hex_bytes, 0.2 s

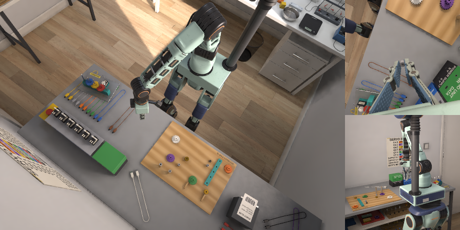R -47 1010 431, 0 100 -1, 12 -1 -99, 13. Base. Camera 1173, 10 91 40, 99 -11 0

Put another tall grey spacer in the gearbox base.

6246127D680B8057F0F02800800800
